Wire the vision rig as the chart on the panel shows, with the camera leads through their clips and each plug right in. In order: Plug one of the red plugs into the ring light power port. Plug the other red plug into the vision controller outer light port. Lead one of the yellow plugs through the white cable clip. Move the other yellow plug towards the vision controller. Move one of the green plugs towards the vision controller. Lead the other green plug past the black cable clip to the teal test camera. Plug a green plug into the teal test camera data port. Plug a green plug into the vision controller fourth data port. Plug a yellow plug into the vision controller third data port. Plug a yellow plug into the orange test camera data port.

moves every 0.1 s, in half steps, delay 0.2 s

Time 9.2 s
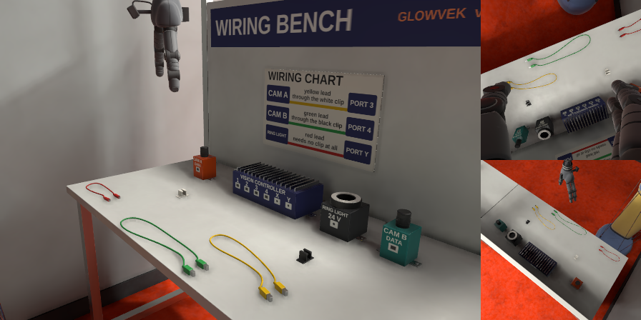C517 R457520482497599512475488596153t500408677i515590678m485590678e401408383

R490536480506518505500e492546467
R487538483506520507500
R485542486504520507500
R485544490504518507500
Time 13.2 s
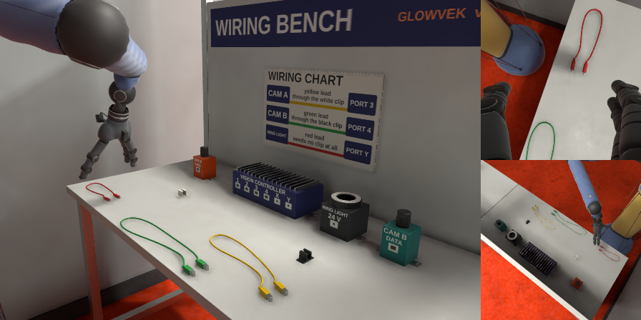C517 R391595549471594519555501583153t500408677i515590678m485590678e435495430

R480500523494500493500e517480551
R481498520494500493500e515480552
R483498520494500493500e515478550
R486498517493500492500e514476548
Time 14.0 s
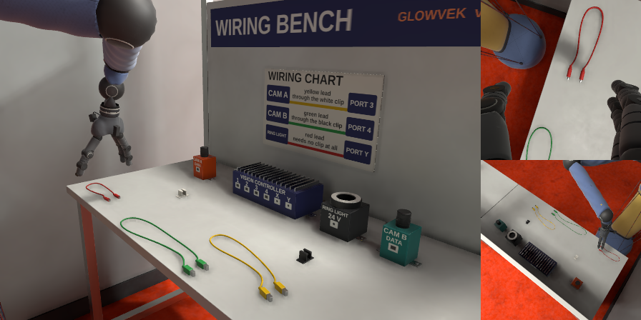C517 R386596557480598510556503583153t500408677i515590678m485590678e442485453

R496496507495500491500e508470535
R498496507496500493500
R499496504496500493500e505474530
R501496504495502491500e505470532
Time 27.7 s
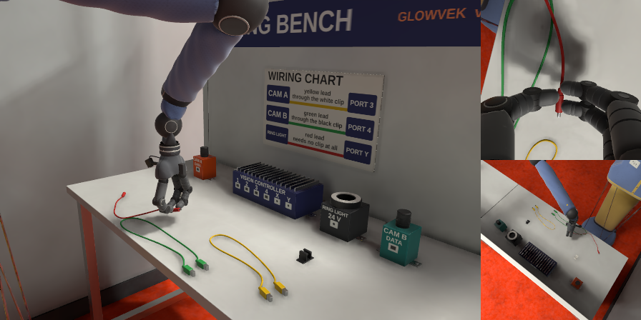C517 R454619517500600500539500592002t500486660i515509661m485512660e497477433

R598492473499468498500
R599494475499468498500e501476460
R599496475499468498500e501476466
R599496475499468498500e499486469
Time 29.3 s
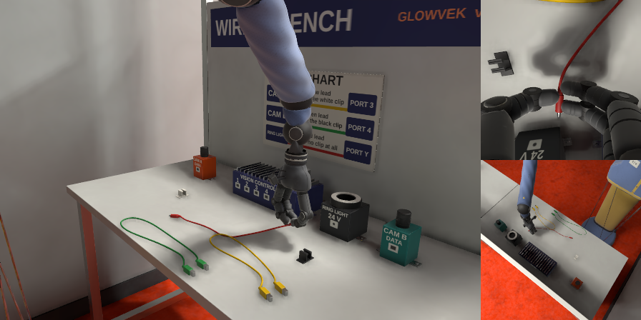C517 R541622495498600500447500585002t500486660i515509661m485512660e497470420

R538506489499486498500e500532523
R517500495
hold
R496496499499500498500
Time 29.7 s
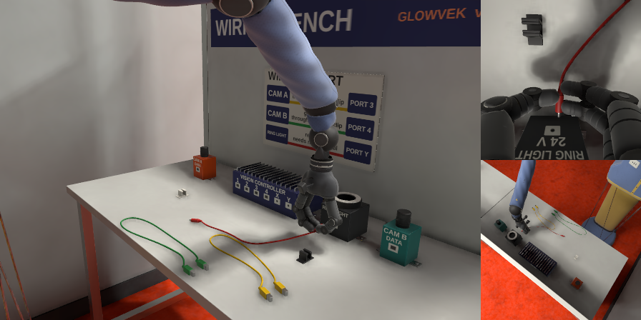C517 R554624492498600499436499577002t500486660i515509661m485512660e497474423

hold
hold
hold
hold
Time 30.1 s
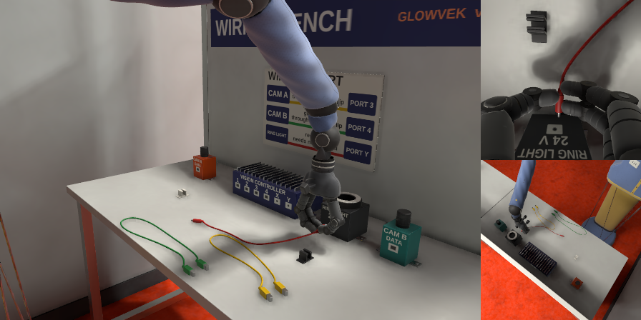C517 R554624492499600499436500577002t500486660i515509661m485512660e497474423

R498496499
hold
hold
hold
R501496504500498500500
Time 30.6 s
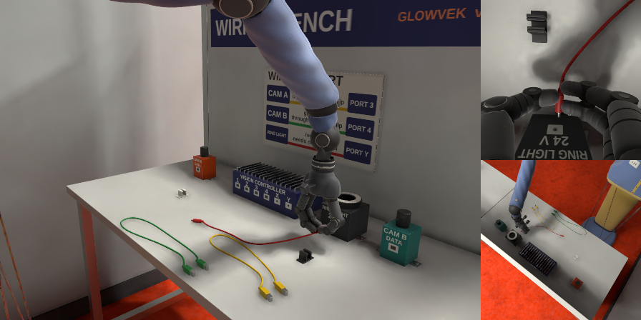C517 R554624492499600499436500577002t500486660i515509661m485512660e497474422

R507494504500496500500
R514494506500494500500
R517494510500492500500
R515494510500492500500
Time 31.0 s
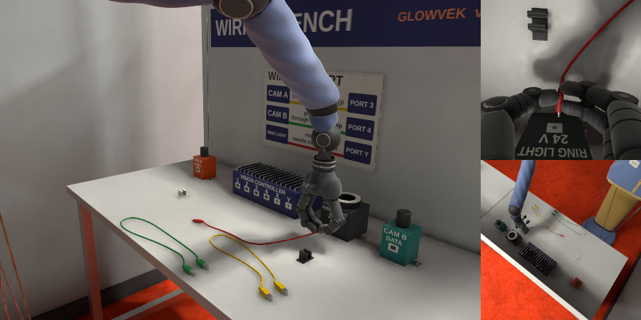C517 R555624492499600499435500576002t500486660i515509661m485512660e497474425

R513496509
R509498508499498498500
R506500505
R503500503
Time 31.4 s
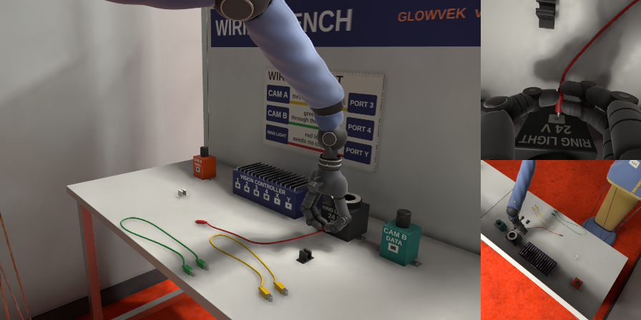C517 R559624494498600499431499573002t500486660i515509661m485512660e497475429

R503498503
R502496506
R502496506
R502494506
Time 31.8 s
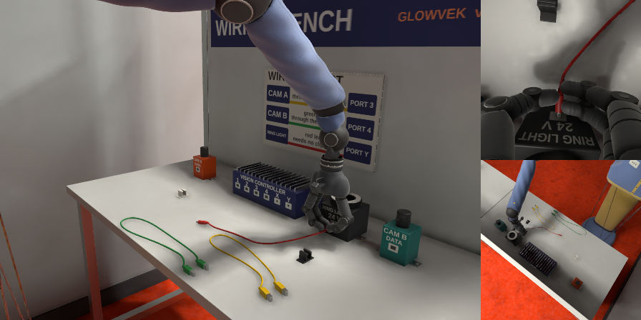C517 R560624495499600499431500572002t500486660i515509661m485512660e497476430

hold
R499494504t500517488i500491496m500483491
hold
hold
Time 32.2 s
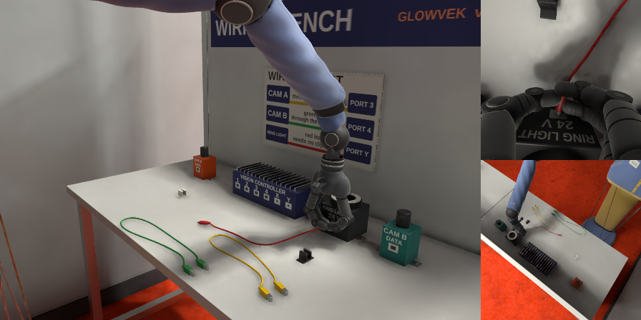C517 R561624496499600499431500572000t500489659i515500656m485513661e497476431

hold
Rt500517487i500491494m500481490
R501494502
R503494503
R504494505
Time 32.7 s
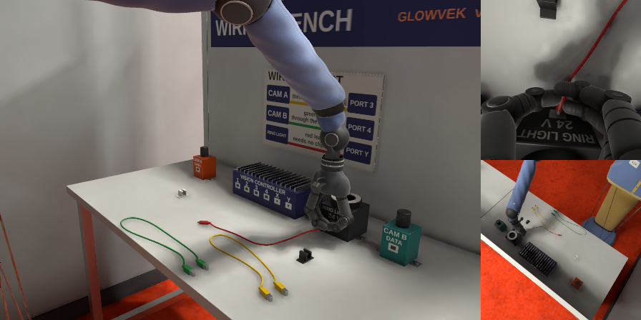C517 R561625496499600499431500572000t500489659i515499657m485513661e497476431

hold
hold
hold
hold
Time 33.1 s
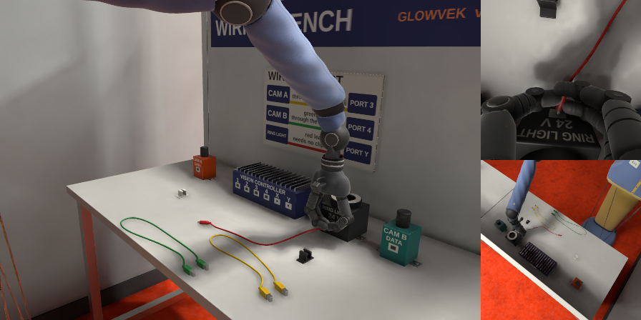C517 R561625496499600499431500572000t500490659i515499657m485514661e497476432

R500498500508500491500
R497500497514500483500
R496498495511502488500
R499496498
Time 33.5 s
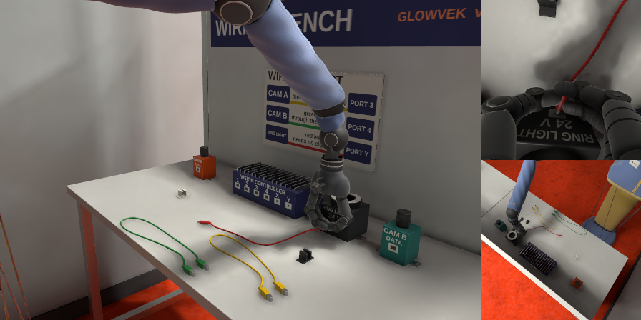C517 R561625496503600502430500572000t500490659i515499657m485514661e497476424

R501496504502500499500
R502494506
hold
hold
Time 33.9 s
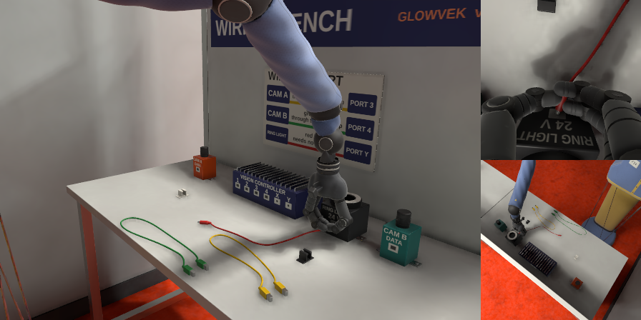C517 R561625496506600505430500572000t500490659i515500657m485514661e497476422

R505494503
R508494506
R509492510
R511492509
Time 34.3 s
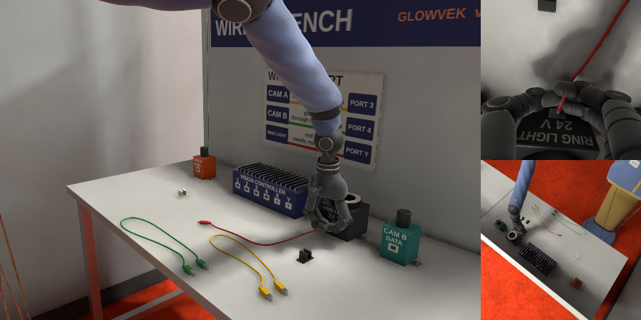C517 R561625496506600505430500572000t500490659i515500657m485514661e497476423

R511492509495504504500
R510490507492504509500
R510490505494500508500
R511492501498494501500
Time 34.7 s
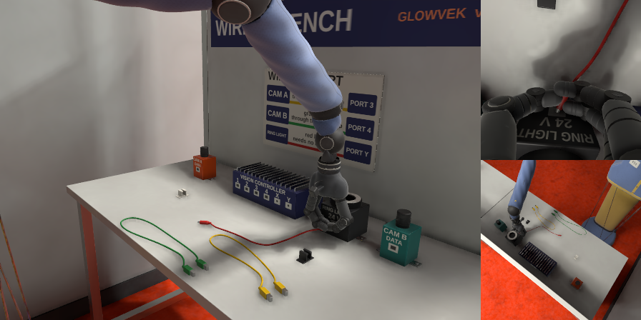C517 R562625498504600503431500572000t500491659i515500657m485513661e497477429

R508496500509496489500
R506498500519500480500e499498432
R506496500516508485500
R505492503507514494500
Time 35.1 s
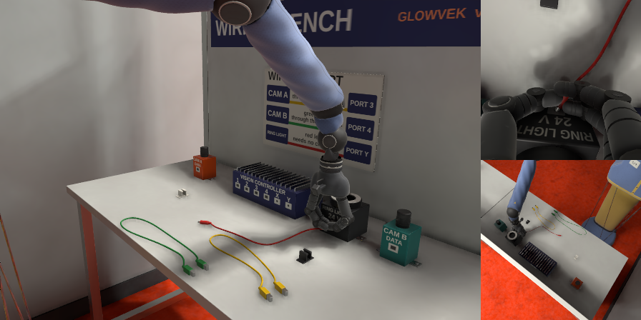C517 R562626497507600506429501570000t500491658i515500657m485513661e497476421

R506490507497508505500
R508488506493498510500
R507488504494496508500
hold
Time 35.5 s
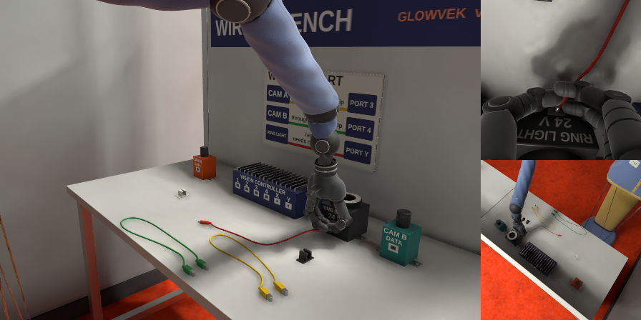C517 R562626498509599508431500573000t500491658i515500657m485513661e497476423

hold
hold
hold
hold
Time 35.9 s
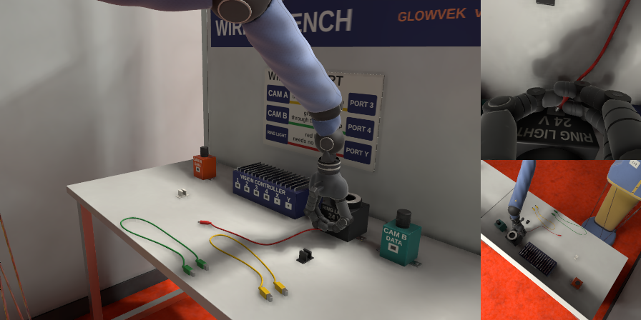C517 R562625498506600506430500571000t500491658i515500657m485513661e497476424

hold
R498490494
R490490486
R484492480
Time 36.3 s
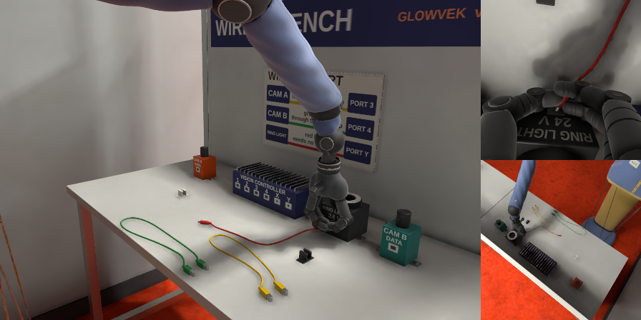C517 R562625498506600506430500571000t500491658i515500657m485513661e497476423

R477494480500502500500
R482494489t500515489i500492495m500483491
R491494496t500512492i500494497m500485493
R496496501m500486493
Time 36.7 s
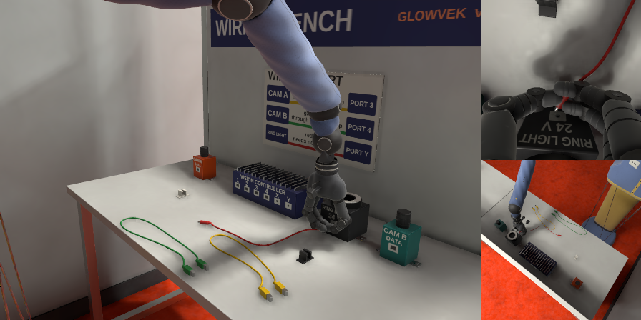C517 R559625494507600506431500572000t500491659i515499657m485513661e497475418

hold
Rm500486493
R494496500t500511492i500495497
R483496499499500502500
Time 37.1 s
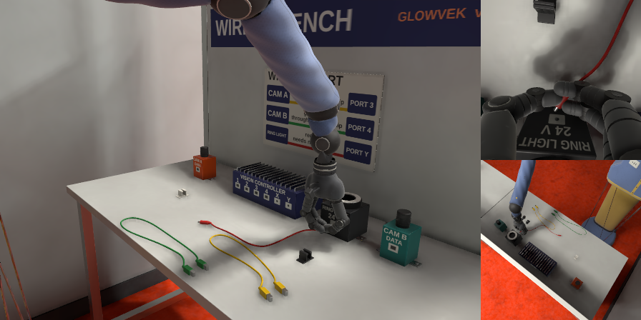C517 R559625494506600506431500572000t500491659i515500658m485513661e497475418

R466498497497500503500
R448502499495500506500t500512491i500494496
R439504497493500506500
R441508496493500506500e499502511
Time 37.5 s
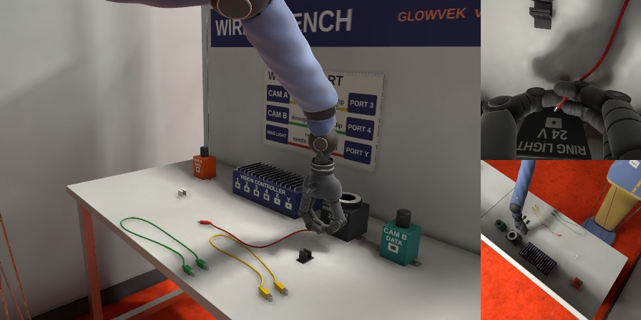C517 R554625493505600504431500572000t500490659i515500658m485512661e496474417

R453512497495500506500
R471518500497500505500
R484520501
R494514500
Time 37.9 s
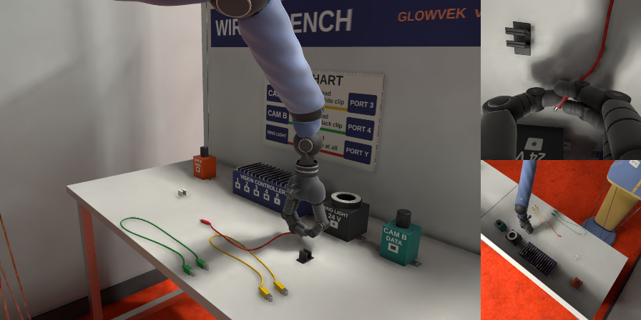C517 R543628493501600501431500572000t500490659i515500658m485512661e496475418

R498506499
R496500499
hold
hold
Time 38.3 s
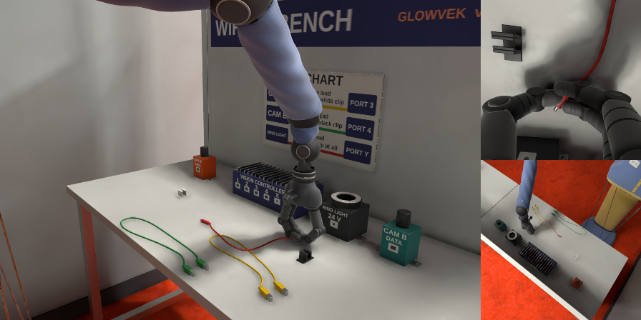C517 R542631493500600500431500572000t500490659i515500658m485512661e496477419

hold
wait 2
Rt500508493i500499498m500490494
R498496501t500497497i500510501m500499497
Rt500488501i500520503m500508499
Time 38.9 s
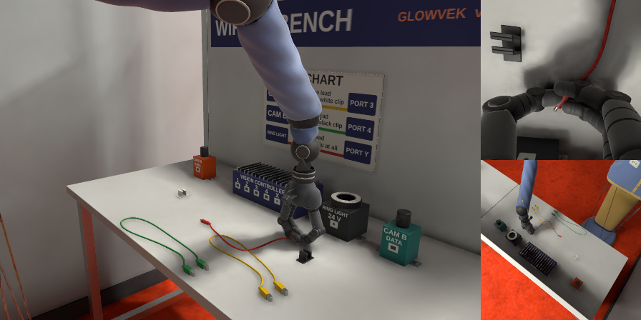C517 R542631493500600500431500572000t500490659i515500658m485512661e496477419

Rt500487502i500518503m500510500
Rt500488501i500517502m500510500
Rt500495499i500511501m500507500
Rt500499499i500508501m500502500
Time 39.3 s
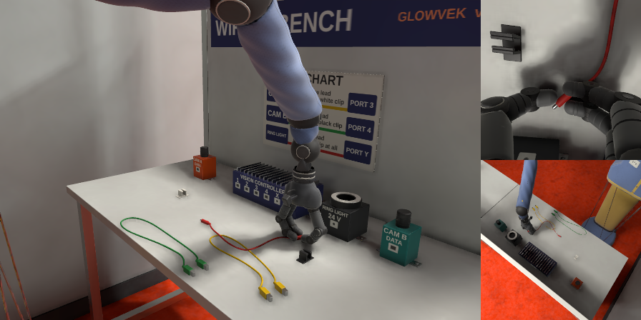C517 R542631493500600500431500572017t500479660i515516660m485520660e496477419

Ri500505500m500499500
Rt500501500
Ri500499500m500498500
Ri500496500
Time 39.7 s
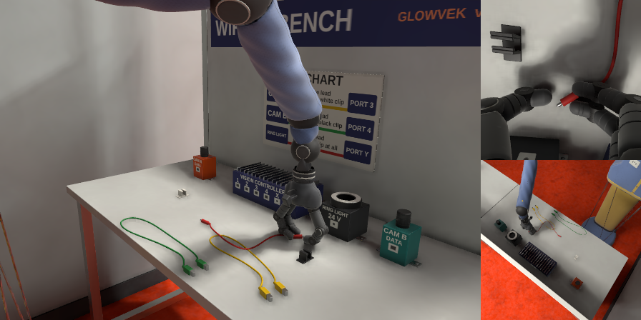C517 R542631493500600500431500572026t500476659i515526660m485523660e496477419

R498494499
R498484499i500497500
R496472501
R496458501
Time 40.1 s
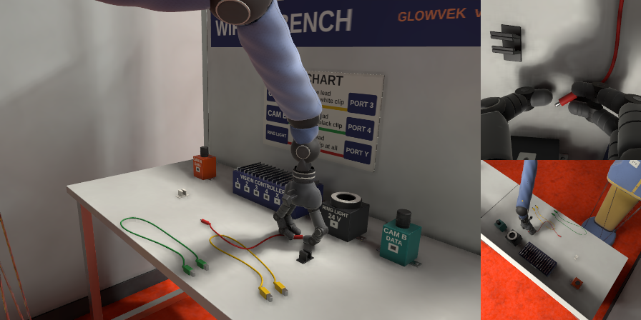C517 R542631493500600500431500572023t500477658i515523660m485522660e496476418

R496450501
R515452516
R533462534e507492552
R528478531
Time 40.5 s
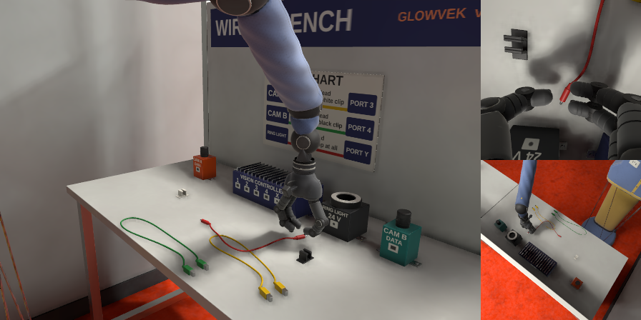C517 R542622493500600501431500572023t500477658i515522660m485522660e497472416

R511488516
hold
hold
hold
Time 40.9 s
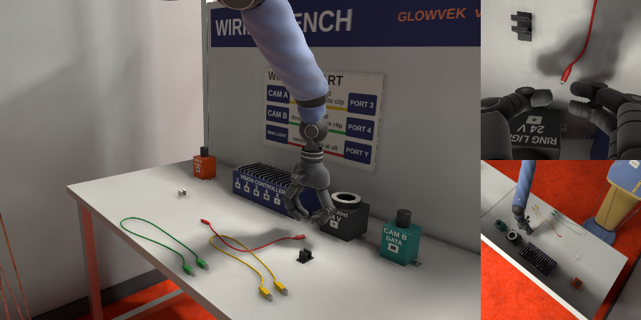C517 R548619498500600500431499572023t500477658i515522660m485522660e497470421

hold
R492506500500508500500
R484514496500518500500
R477526492500528500500
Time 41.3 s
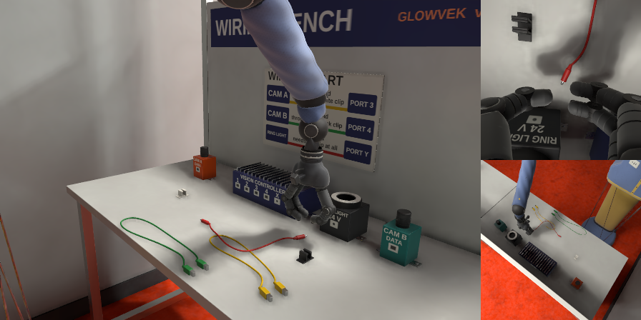C517 R547619498500600500431500573023t500477658i515522660m485522660e497471421

R470532490499536498500
R469536488499536498500
R474534491500530500500
R482530497500518500500
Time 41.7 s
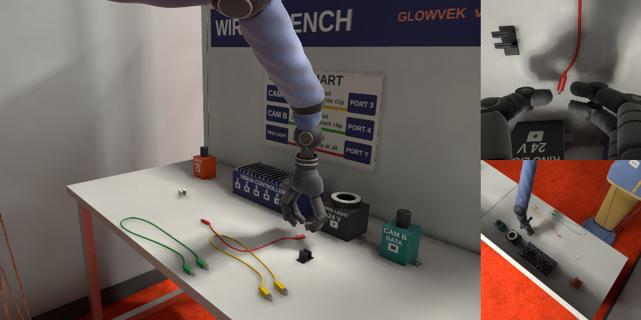C517 R542626496500600500449500586023t500477658i515522660m485522660e496477418

R490522501500508500500
R494512500500504500500
R498502499
hold
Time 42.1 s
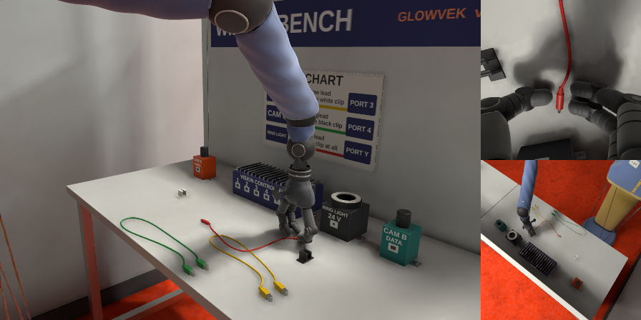C517 R540632496500600500460500592023t500477658i515522660m485522660e496481419

hold
hold
R498500501
R498502501
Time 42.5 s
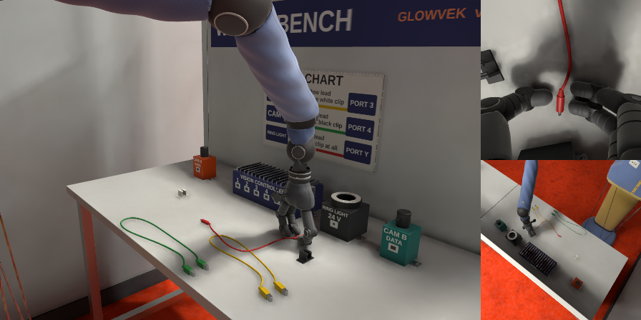C517 R540633495500600500461500592023t500477658i515522660m485522660e496481418

hold
hold
Rt500504500i500496500m500496500
R496500501
Ri500496500m500496500
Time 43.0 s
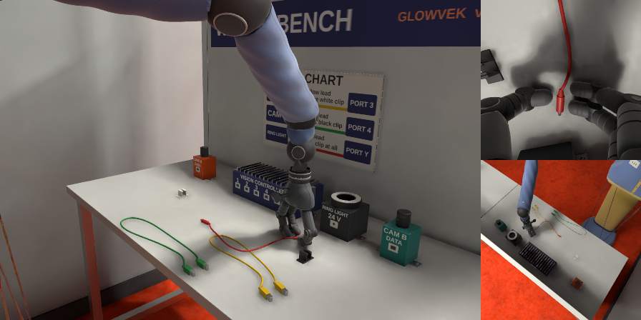C517 R540633495500600500460500592022t500477658i515521660m485521660e496481419

R496500499t500503501i500496501m500496501
Rt500503501i500496501m500496501
R497500497i500496501m500496501
Rt500504500i500495500m500495500
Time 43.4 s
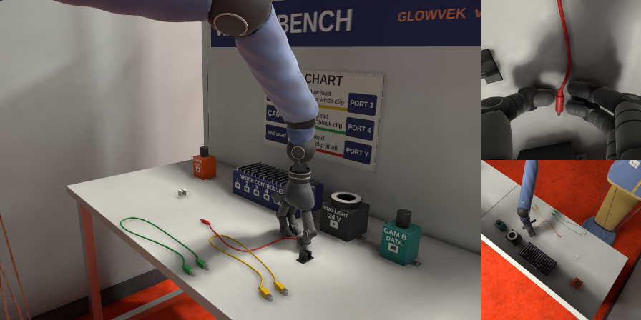C517 R540633496500600500460500592013t500482658i515516660m485516660e496481419

Rt500501500i500495500m500495500
Rt500499500i500495500m500501500
Ri500495500m500501500
Ri500495500
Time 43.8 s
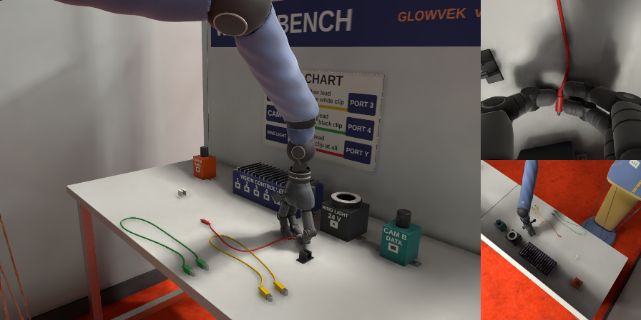C517 R540633496500600500460500592007t500483659i515512660m485513660e496481418

Ri500495500
R498498499i500495500
R498494499i500495500e501500512
R496488499t500501500i500498500
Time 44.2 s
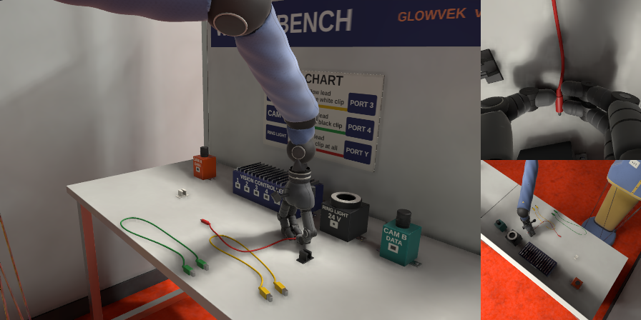C517 R540633496500600500461500592007t500482659i515508660m485514660e496481419

R496478499t500508496i500495496m500494497
R496468499t500515492i500490493m500489494
R496464499t500513493i500491494m500490495
R496476501t500509495i500493496m500492496
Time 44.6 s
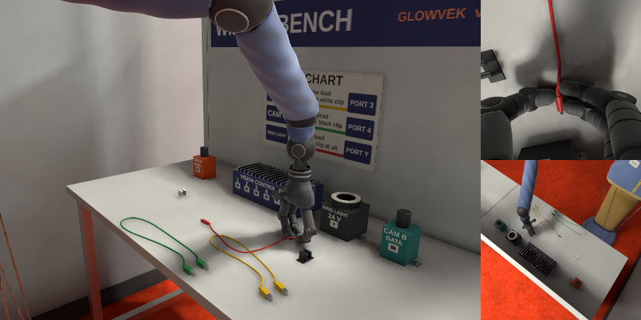C517 R540630495500600500461500592005t500483658i515506660m485514660e496478417

Rt500510495i500492495m500490495
R498496501t500512493i500490494m500489494
hold
hold
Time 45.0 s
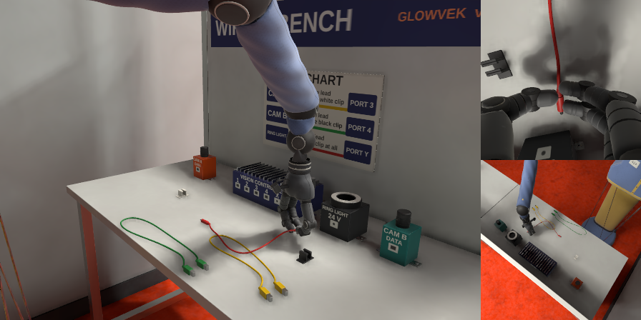C517 R540626495500600500460500592003t500485658i515506660m485514660e496477416

Rt500512494
hold
hold
R529492494503490497500
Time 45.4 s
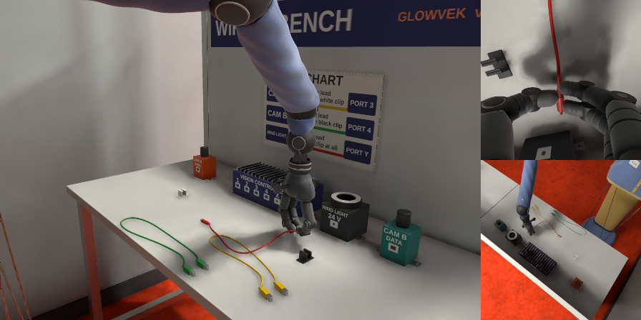C517 R540626495500600500460500592002t500485658i515506660m485514660e496477416

R559488487505480494500
R572486481506478492500t500512493i500489493m500488494e502494506
R566488483506480492500t500514492i500487492m500486493
R539490491503486495500t500516490i500486491m500485492
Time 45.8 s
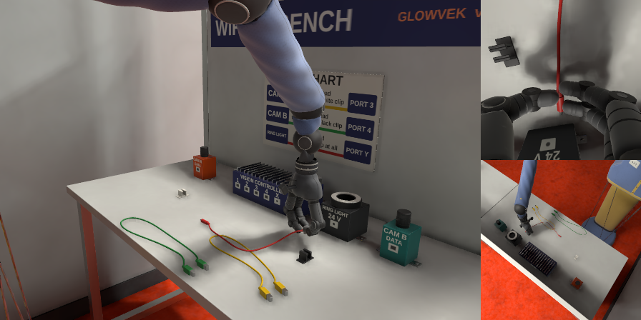C517 R548625494502600502452499588002t500486658i515506660m485514660e496476416

R509494495t500515491i500486492
R498494501t500512494i500489494m500488494
hold
R498496501501500498500
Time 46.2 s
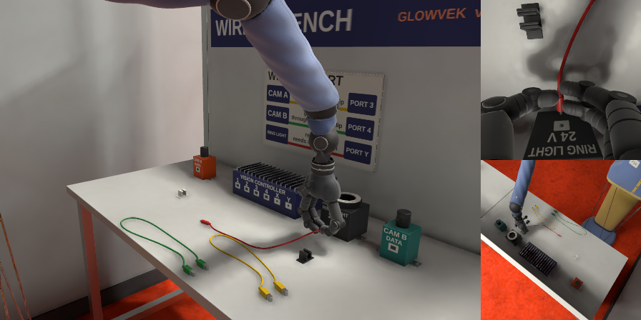C517 R556624492504600504445499583002t500486658i515506660m485513660e496475416

Rt500512493
R498496501
R501494504500496500500
R506492507499492498500
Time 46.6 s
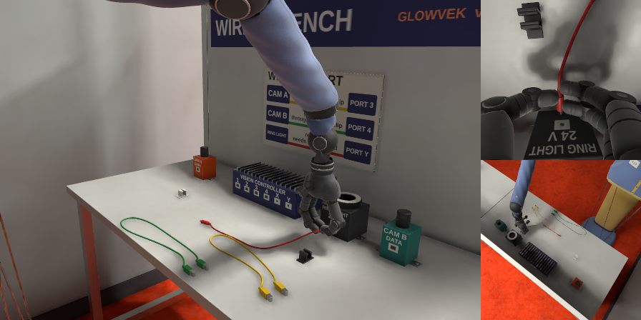C517 R556624492505600505445499583002t500486658i515507661m485513661e496475415

R510492507501490498500
R511492509501492498500
R511494509499494498500
R509496508
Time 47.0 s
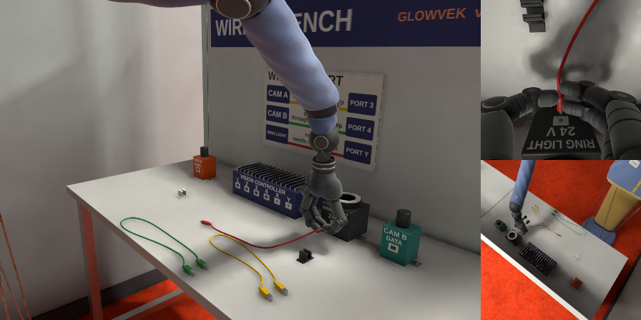C517 R558624493506600506440499580002t500486658i515507661m485513661e496474417

R504498507500498500500
R501498504
R501498504
R501498504
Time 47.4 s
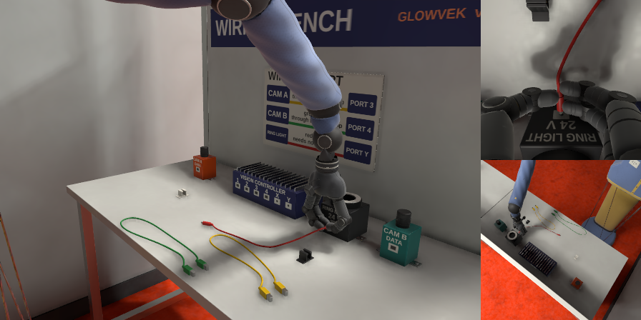C517 R560624495506600506438499579002t500486658i515507661m485513661e497475420

R502498506t500513493i500487492m500487493
R501496504t500515491i500486490m500486492
R501496504t500516490i500484489m500484491
R501496504t500517489
